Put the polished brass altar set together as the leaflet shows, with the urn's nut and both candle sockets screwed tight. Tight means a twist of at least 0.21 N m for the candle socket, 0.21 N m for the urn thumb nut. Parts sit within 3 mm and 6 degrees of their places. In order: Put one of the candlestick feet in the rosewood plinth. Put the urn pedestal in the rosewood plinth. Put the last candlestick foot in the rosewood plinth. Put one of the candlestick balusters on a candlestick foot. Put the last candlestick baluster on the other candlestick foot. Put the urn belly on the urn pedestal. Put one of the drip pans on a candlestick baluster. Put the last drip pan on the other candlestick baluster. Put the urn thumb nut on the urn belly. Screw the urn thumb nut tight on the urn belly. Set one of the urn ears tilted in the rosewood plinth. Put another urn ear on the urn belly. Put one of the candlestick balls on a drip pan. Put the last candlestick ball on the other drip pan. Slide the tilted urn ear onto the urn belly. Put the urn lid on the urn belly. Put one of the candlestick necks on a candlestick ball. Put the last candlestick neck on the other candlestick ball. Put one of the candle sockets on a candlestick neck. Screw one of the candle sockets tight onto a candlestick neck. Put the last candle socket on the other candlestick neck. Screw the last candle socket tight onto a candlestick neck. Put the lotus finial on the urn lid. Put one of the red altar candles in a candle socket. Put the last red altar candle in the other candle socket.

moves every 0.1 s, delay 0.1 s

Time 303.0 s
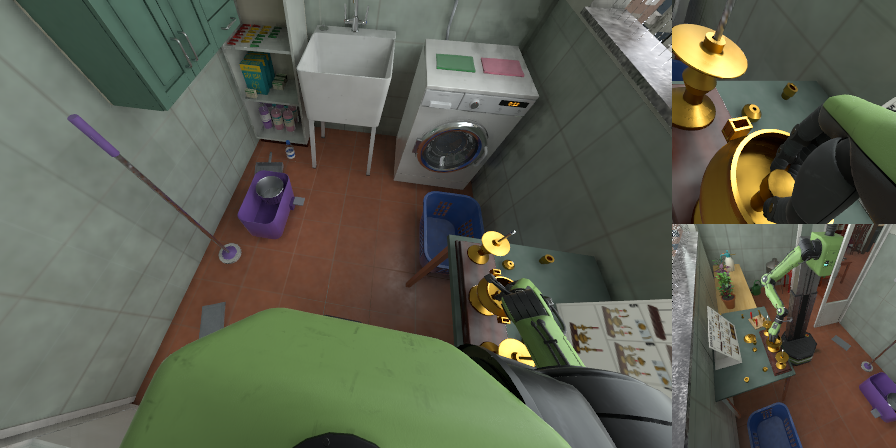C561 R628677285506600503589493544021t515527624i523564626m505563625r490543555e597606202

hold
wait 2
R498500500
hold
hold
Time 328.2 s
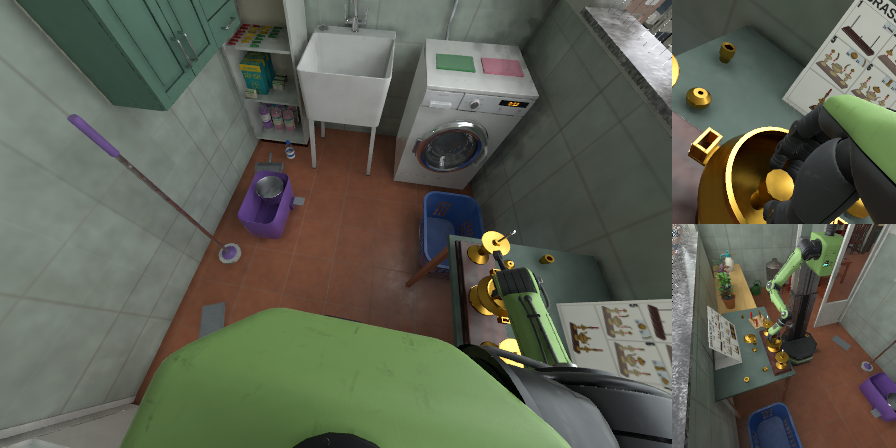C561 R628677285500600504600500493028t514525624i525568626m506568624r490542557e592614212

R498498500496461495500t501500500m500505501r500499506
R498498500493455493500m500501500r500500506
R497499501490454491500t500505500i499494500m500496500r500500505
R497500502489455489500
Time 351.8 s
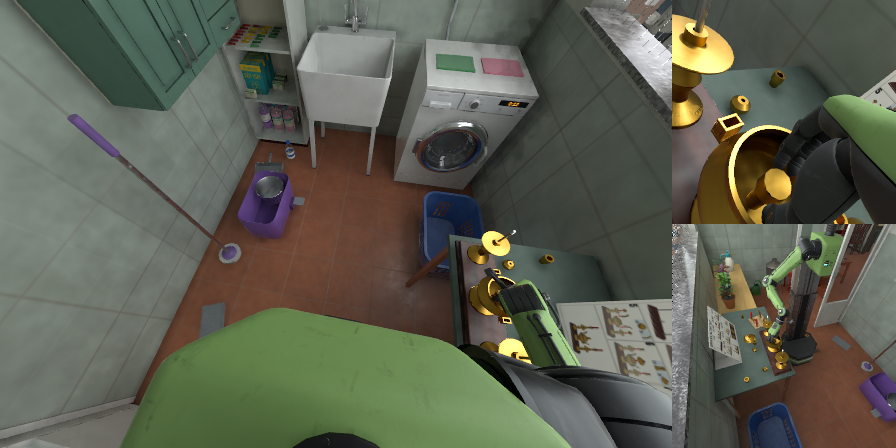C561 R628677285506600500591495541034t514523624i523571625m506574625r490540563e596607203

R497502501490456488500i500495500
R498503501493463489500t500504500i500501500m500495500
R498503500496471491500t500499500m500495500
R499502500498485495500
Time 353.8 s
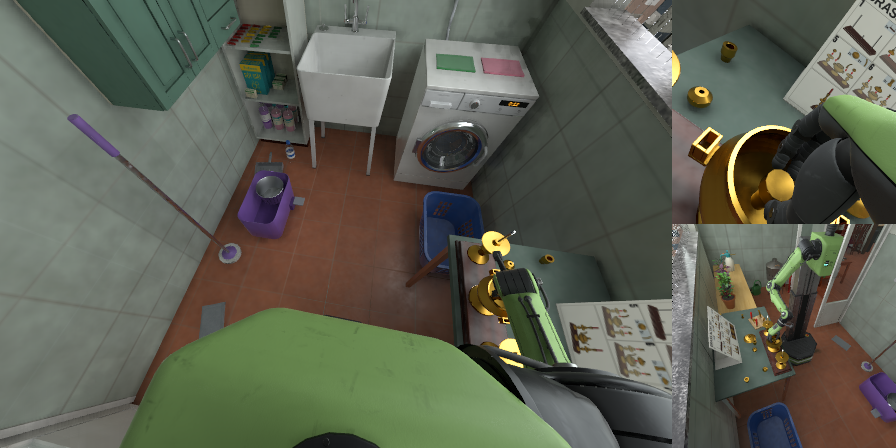C561 R629678285500600504600500493027t514526624i523569625m506567624r490540561e592614212

R499499500497461495500
R497499500493455493500m500500501
R496499500490454491500t501498501i500498501m501498502r500500505
R496500501489454489500i500497500
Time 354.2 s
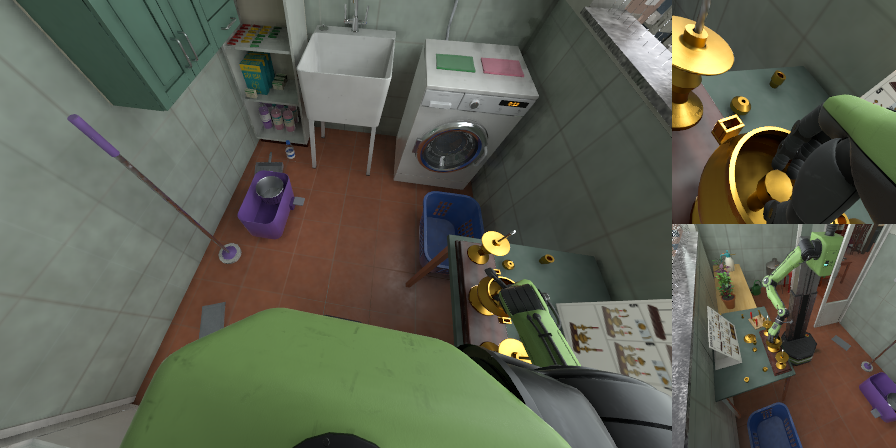C561 R628677285506600500591495541028t514526624i523568625m506569624r490540561e596608204

R497502501490456488500i500501500m500496500
R497503501493463489500t501507499i500496499m500496499r500500501
R498503500496471491500t502525493i499488497m499489495r500500497
Rt504538484i498480493m499482491
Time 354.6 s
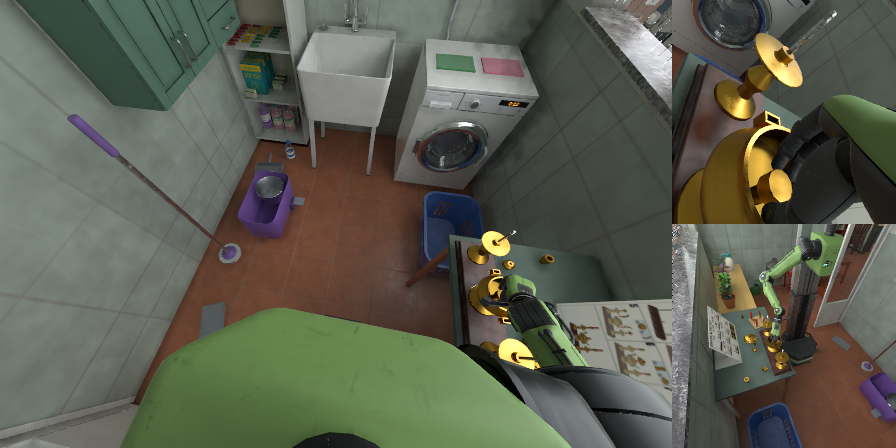C561 R628678285525597495549492587028t515524624i524568625m506566626r490540566e600601199

R499500500500499500500t503532487i498484495m499485493
R500500501502511504500t502529489r500500497
R501500501503520507500
R502499500505530509500t503530488i497484495m500484493r500500497
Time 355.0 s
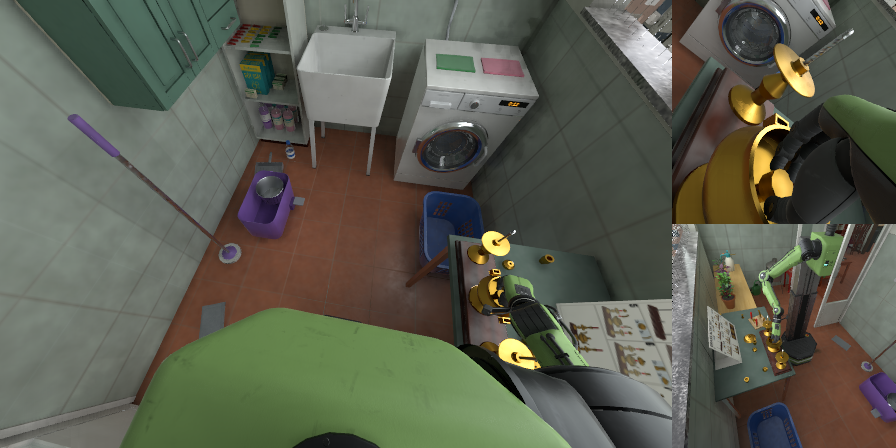C561 R628678285527596496543492590021t515529624i524565625m505565625r490540563e600601198

R503499500507536511500t504529488i497485495r500500497
R503500499509539511500t504528489m500485494
R502500498510540510500r500501497
R502500498509540508500
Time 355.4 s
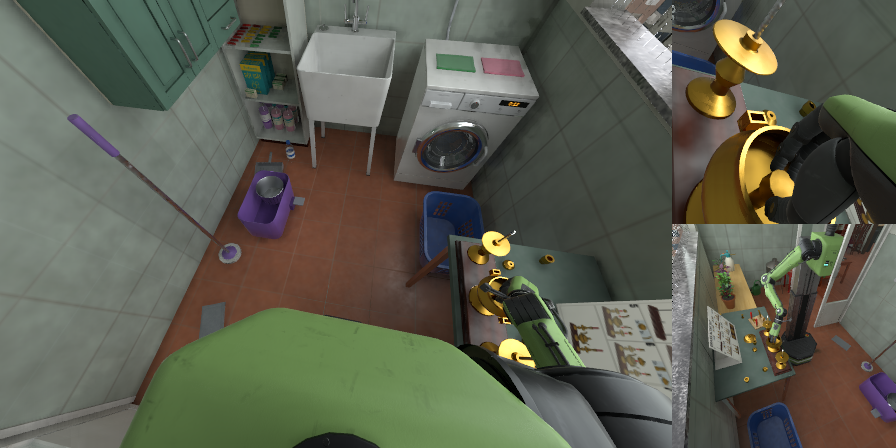C561 R628678285510599497581493559021t514529624i524565625m505565624r490540559e597606202

R502500498506540506500t503522492i498489496m500489496
R501500499503535505500t500508498i499496499m500497499r500499501
R500500499501527503500t499500500i500501500m500501501
R500500499500517502500t499499500i500502500m500503501
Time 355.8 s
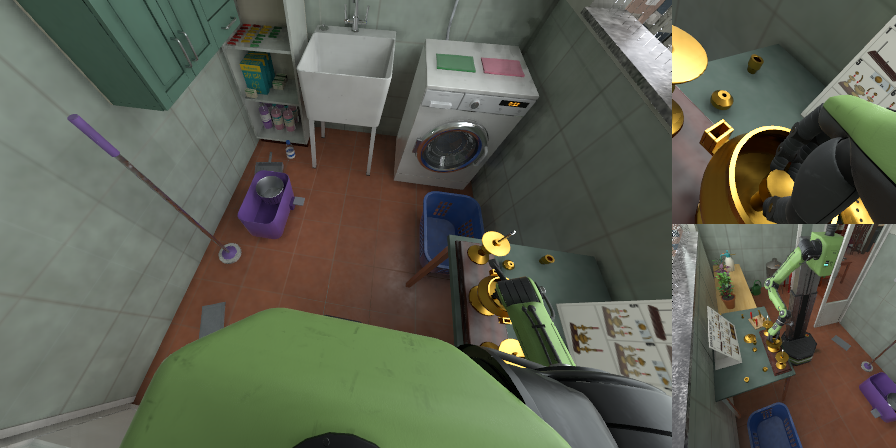C561 R629678285501600504600499506022t516527624i524565625m505564624r490541557e593613209

Rt499498500i500503500m500504501
R499500500500497500500t500498500i500503500m500504500
R499500500500488499500
R500499500499473497500
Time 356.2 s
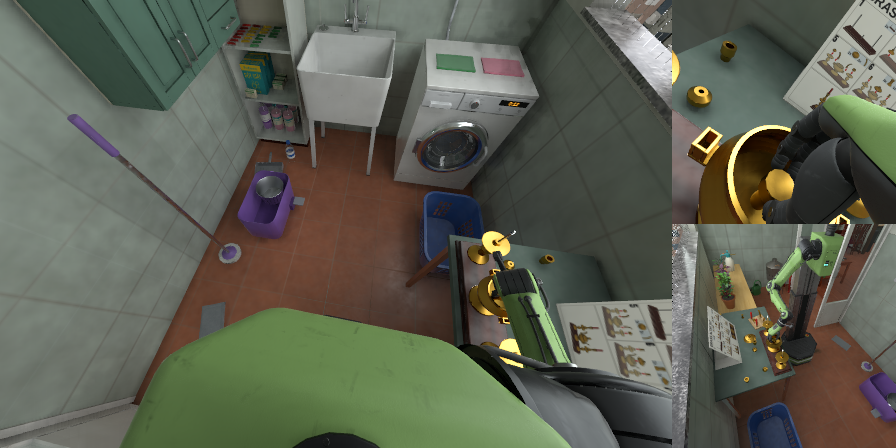C561 R629678285500600504600500493027t515525624i524568625m505567625r490540558e592615212

R499499500497460495500m500503500
R497498501493455493500i500499500
R496498501491454491500t500505500i500496500m501498501r500500508
R497500502490454489500i500495500
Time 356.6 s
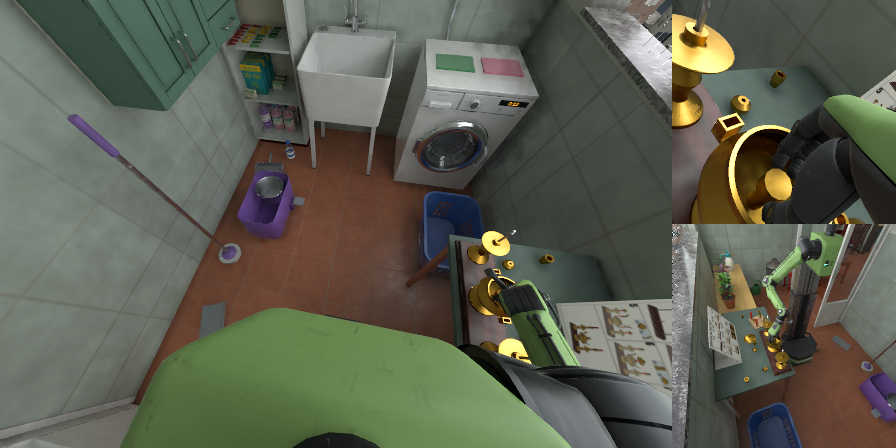C561 R628677285506600500591495541030t515524624i524569625m505570625r490540558e596608204

R497503501490456488500t500505500i499500500m501496501
R497503500493463489500t500499500i500501500m500495500
R498503500496471491500t500501500i500498500m500499500
R499502500498483495500t501516496i499490498m500492497r500500498
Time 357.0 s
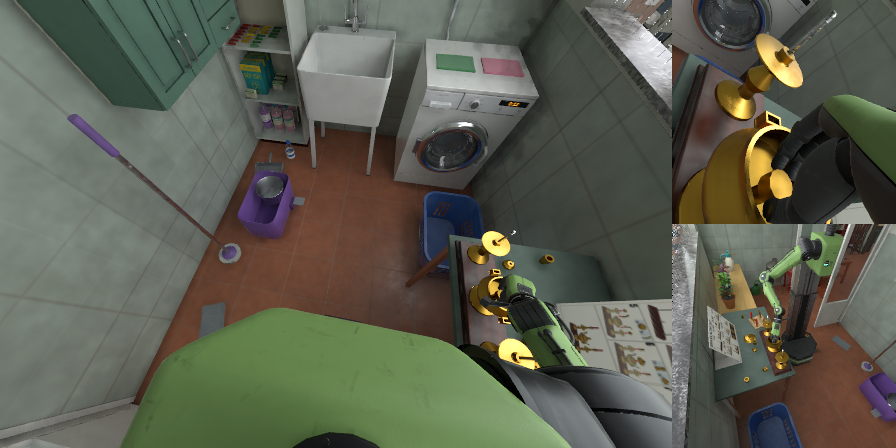C561 R628678285524597495549492587026t515527625i524568626m506567626r490540566e600601199

Rt502527491i498485496m499488495r500500497
Rt502524492i498488496m499489495
Rt503527490i498486495m499487494r500500497
Rt503531487i498484494m500485493r500500497
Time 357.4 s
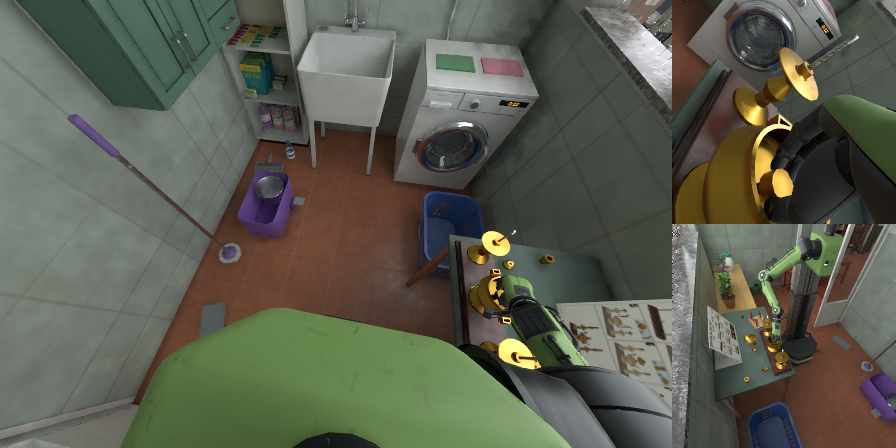C561 R628678285529596497535492593022t515529624i524566625m505566625r490540563e601600198

R500500501500502500500
R501499501501505501500t504532486i498483494r500500497
R501499501502512504500m500484493
R502499501503520506500t504533486r500501497
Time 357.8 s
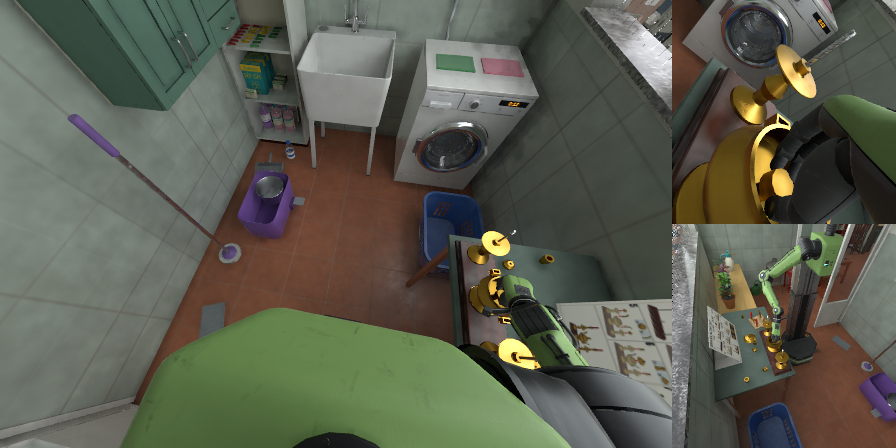C561 R628678285528596497540492591021t515529624i525565625m506566625r490540560e600600198

R502499501505529509500t504534485i496482494
R503499501508536511500t505535484m499483492r500501498
R503499500509539511500t506539481i496480493m499481491
R503499499510540510500t507541479i497479492m499481491r499501499
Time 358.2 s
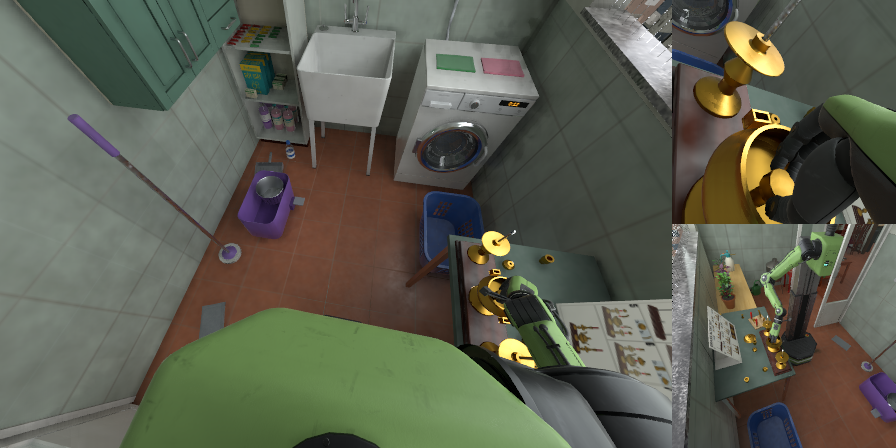C561 R628678285512599497576493564021t514529624i524565625m506565625r490541557e598604201

R503499499509540508500r499501499
R502499499506540506500t505533486i497484494m499486494r500501499
R501500500503535505500t501512497i499495499m500495499r501500500
R501500500501527503500t500499500i499501500m500501501r501499501
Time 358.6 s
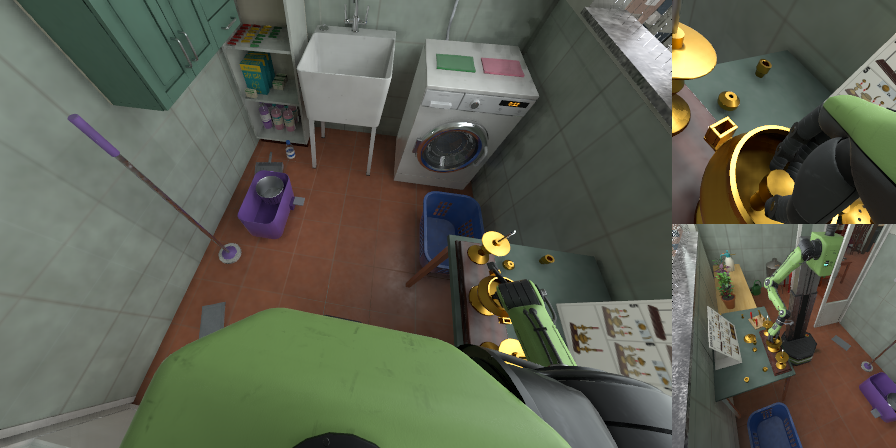C561 R629678285501600504599498512021t514528624i524565625m506564624r490542556e594611207

R500500500500517502500t500499500i500503500m500503501
R500500500t501498499i500504500m500504500
R500500500500497500500t501498499i500505500m500505500
R500500499500488499500i500502500
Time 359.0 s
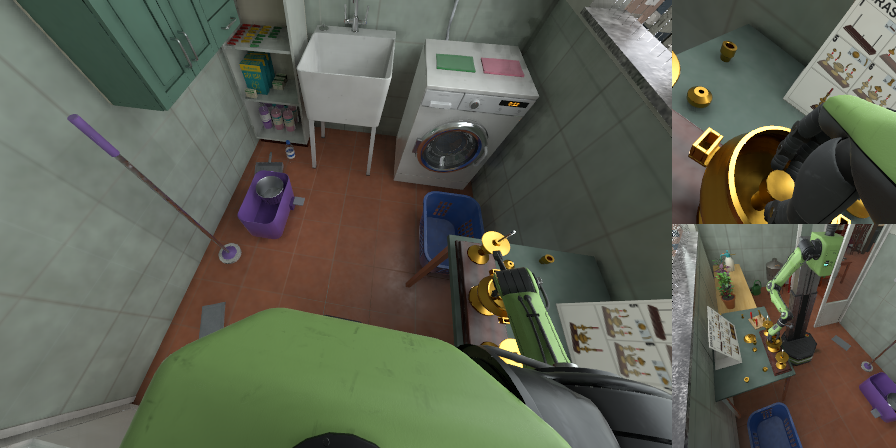C561 R629678285500600504600500491027t513525624i524568625m506566624r491541557e592615213

R500500499499473497500m500505500
R499499500497460495500
R498499501493454493500m500504500
R497499502490453491500t501503501i500496500m500500502r499499509
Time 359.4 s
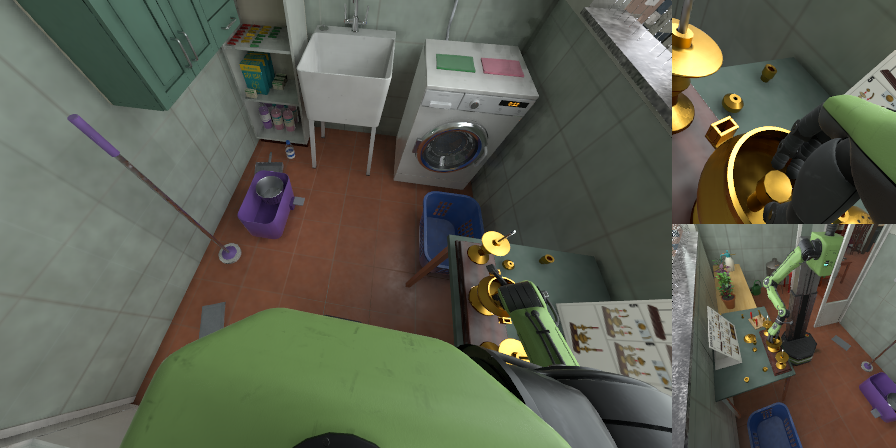C561 R629677285504600501594495533030t514524624i524569625m506570624r491541557e595610206

R496501502489454489500t501504501i500495500m500498501
R496502501490456488500i500495500m500497501
R497503500493462489500t501500500i499500500m500495500
R498503499496471491500i500501500m500495500
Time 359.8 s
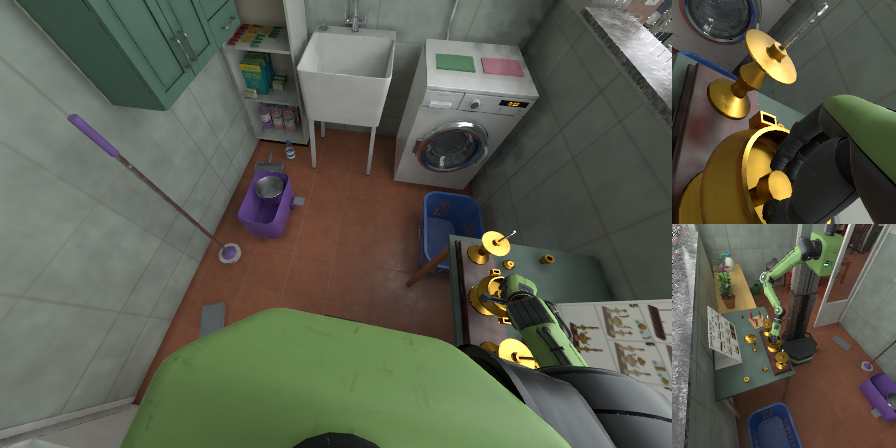C561 R628678285523597495554492584026t515526625i524566626m506569625r490540566e599603200

Rm500495500
R500501500500499500500t500509498i500495499m500497499
R501500500502512504500t502525492i498487496m500491495r500500497
R501500500504523507500t502528491i498486496m500489495
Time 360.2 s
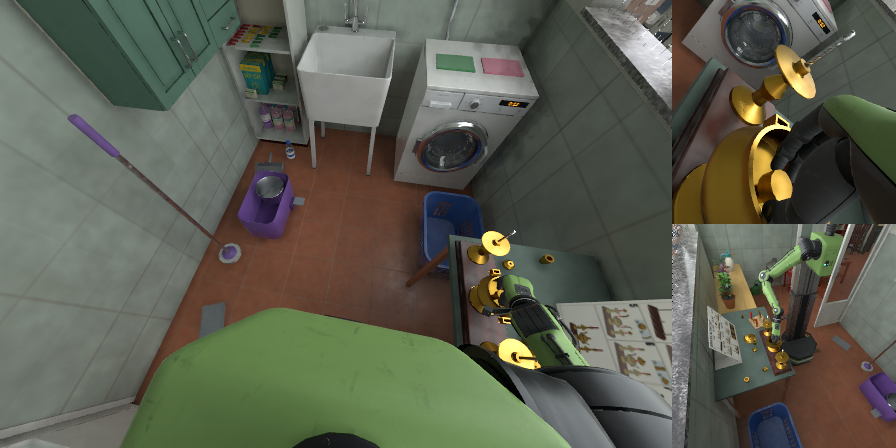C561 R628678285528596497540492591024t515526624i524566625m506565625r490540566e600600198

R502499500506533510500t503530489i498486495m499488494
R502499500509539512500t504531488i498484495m499487494r500500497
R502499500509536510500
R502499500507529507500t505532487m500486495r500500497
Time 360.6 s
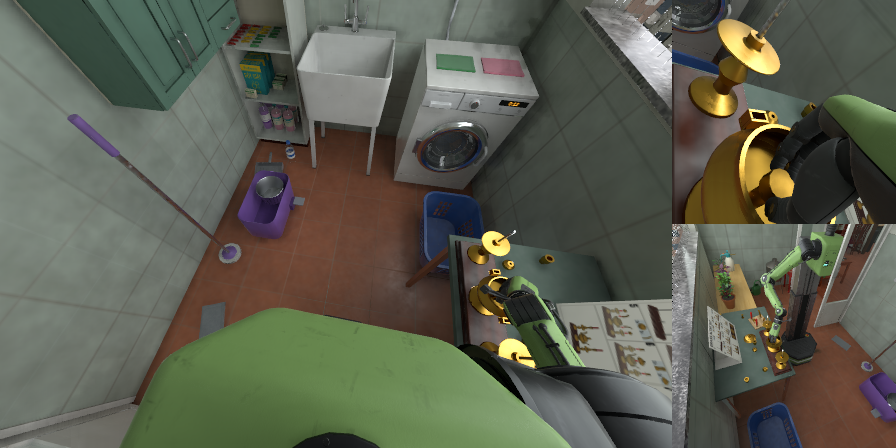C561 R628678285511599497579493561021t514529624i524565625m506565624r490540562e598605201

R501499500505518504500t505531487m500487495r500501497
R501499500503509502500t505532486i497484494
Rt505531487r500501497
R500500501500501500500t505533486
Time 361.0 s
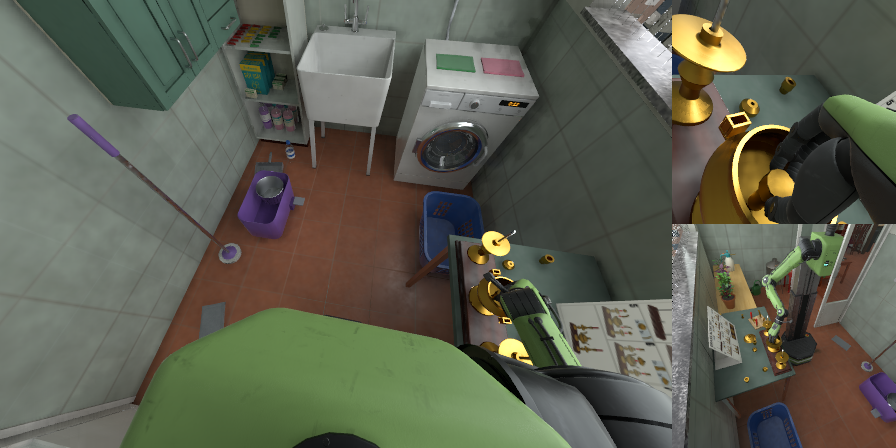C561 R629678285505600501591495541021t514528624i524565625m507564624r490541559e596608203

Rt506537484i497482493m499485494r500501498
Rt507540480i497480492m499483493
R500500500501501500500t507542479i497479492r500501499
R500499500502510502500
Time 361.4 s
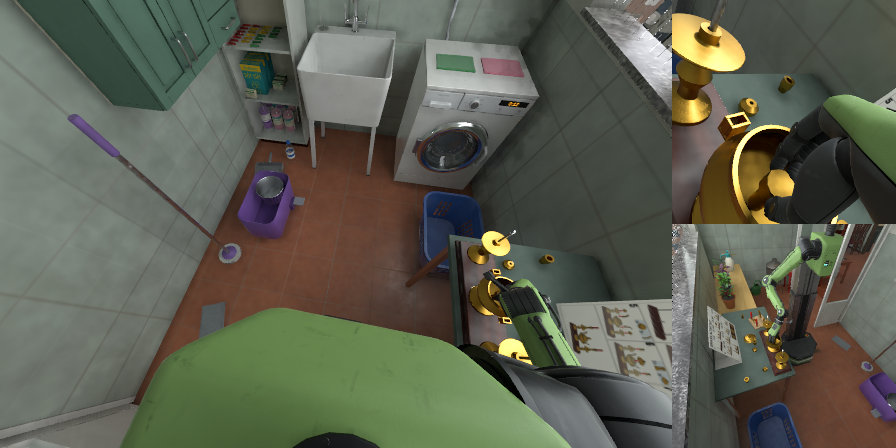C561 R629678285505600501591495540021t514528624i524564625m506564624r490542557e596608204

R500499501504519503500
R500500501504524504500
R500500501502525503500
R500500501500524503500
